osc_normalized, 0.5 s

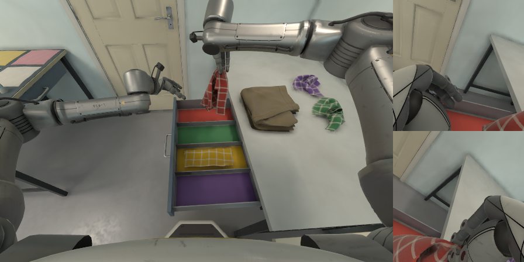R 732 -106 1038, -12 -19 -97, 98 -18 -9, 0, tips 17 44 134, 25 57 136, 6 54 137, -12 51 131. L 701 73 948, 14 -76 -63, -92 -34 20, 70, tips 12 -8 134, 25 -94 136, 6 -94 136, -11 -94 131. Base. Head 0 52. Camera 132 1 1376, 62 0 -79, 0 -100 0

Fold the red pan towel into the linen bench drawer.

[0.000, 0.000, 0.000, 0.000, 0.000, 0.000, 1.00, 0.000, 0.000, 0.000, 0.000, 0.000, 0.000, 0.000, 0.000, 0.000, 0.000, 0.000, 0.000, 0.000, 0.000, 0.000, 0.000, 0.000, 0.000, -0.35, 0.000, 0.000, 0.000, 0.000, 0.000, 0.000, 0.000, 0.000, 0.000, 0.000, 0.000, 0.000, 0.000, 0.000, 0.000, 0.000, 0.000]
